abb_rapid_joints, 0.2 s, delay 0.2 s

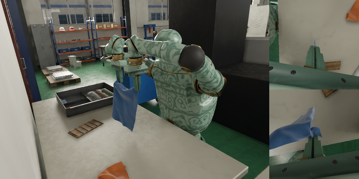R joints 134 38 -84 111 -105 129 32, 415 -143 293, 0 0 -100, 0 -100 0, 2. L joints 138 20 -90 102 163 -116 32, 415 40 292, 0 -1 -100, 100 1 0, 2. Torso joints 211. Base. Camera 849 753 570, -48 -82 -32, -85 52 -7
T_ROB_R: MoveAbsJ [133.8,37.7,-84.0,111.3,-105.0,129.3,32.1], vmax, fine, tool0;
T_ROB_R: g_MoveTo 2.3;
T_ROB_L: MoveAbsJ [138.3,20.3,-89.7,102.0,162.9,-116.2,32.5], vmax, fine, tool0;
T_ROB_L: g_MoveTo 1.9;
Set_torso [211.5];
Set_base [0.0,0.0,0.0];

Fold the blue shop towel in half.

T_ROB_R: MoveAbsJ [133.8,37.8,-84.0,111.3,-105.0,129.3,32.1], vmax, fine, tool0;
T_ROB_R: g_MoveTo 0.0;
T_ROB_L: MoveAbsJ [138.3,20.4,-89.6,102.0,162.9,-116.2,32.4], vmax, fine, tool0;
T_ROB_L: g_MoveTo 0.0;
Set_base [0.0,-0.1,0.0];
